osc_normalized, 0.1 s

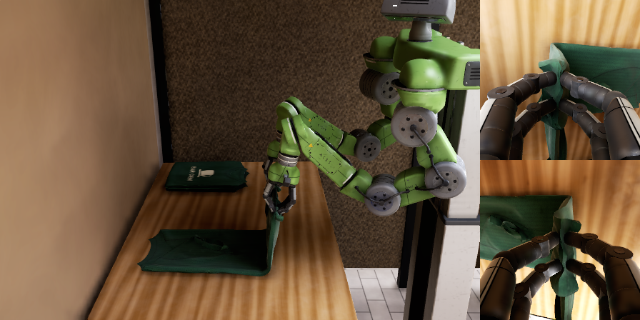R 433 -89 1030, 21 0 -98, -98 -2 -21, 2, tips 19 -6 145, 18 12 145, -18 14 146, -18 -4 147. L 431 102 1030, 21 0 -98, 98 1 21, 1, tips 18 6 145, 18 -11 145, -18 -11 146, -18 6 146. Base. Camera 457 1455 1731, 5 -93 -37, -100 -5 -3

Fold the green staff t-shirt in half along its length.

[0.007, -0.001, -0.003, 0.000, 0.000, 0.000, 1.00, 0.000, 0.000, 0.000, 0.000, 0.000, 0.000, 0.000, 0.000, 0.000, 0.000, 0.000, 0.000, 0.009, 0.000, -0.002, 0.000, 0.000, 0.000, 1.00, 0.000, 0.000, 0.000, 0.000, 0.000, 0.000, 0.000, 0.000, 0.000, 0.000, 0.000, 0.000, 0.110, -0.001, 0.003]
